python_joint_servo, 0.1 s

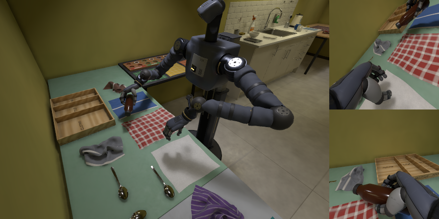R joints 19 35 -29 123 13 -69 86, 548 -146 126, 36 53 -77, 88 -47 8, 47, tips 14 10 124, 21 73 125, 4 73 126, -13 70 122, -27 87 110. L joints 59 71 -72 129 52 -57 40, 452 221 113, 0 -1 -100, -91 42 0, 36, tips 15 -22 124, 21 -72 126, 4 -72 125, -12 -72 122, -28 -75 109. Torso joints 689. Base. Camera 820 684 732, -44 -66 -61, -84 54 2
right.servo_j([0.328, 0.616, -0.512, 2.155, 0.227, -1.212, 1.493])
right.gripper.move(0.047)
right.move_thumb(0.014, 0.010, 0.124)
right.move_index(0.021, 0.073, 0.125)
right.move_middle(0.004, 0.073, 0.126)
right.move_ring(-0.013, 0.070, 0.122)
right.move_little(-0.027, 0.087, 0.110)
left.servo_j([1.023, 1.235, -1.259, 2.259, 0.915, -0.988, 0.696])
left.gripper.move(0.036)
left.move_thumb(0.015, -0.022, 0.124)
left.move_index(0.021, -0.072, 0.126)
left.move_middle(0.004, -0.072, 0.125)
left.move_ring(-0.012, -0.072, 0.122)
left.move_little(-0.028, -0.075, 0.109)
torso.move(0.689)
base.move(0.000, 0.000, 0.000)

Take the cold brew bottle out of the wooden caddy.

right.servo_j([0.313, 0.630, -0.548, 2.191, 0.297, -1.152, 1.427])
right.gripper.move(0.032)
right.move_thumb(0.014, 0.035, 0.121)
right.move_index(0.021, 0.058, 0.122)
right.move_middle(0.004, 0.066, 0.124)
right.move_ring(-0.012, 0.066, 0.121)
right.move_little(-0.028, 0.089, 0.109)
left.servo_j([1.023, 1.236, -1.259, 2.259, 0.914, -0.988, 0.697])
left.move_thumb(0.015, -0.021, 0.125)
left.move_middle(0.004, -0.072, 0.126)
left.move_little(-0.027, -0.074, 0.110)
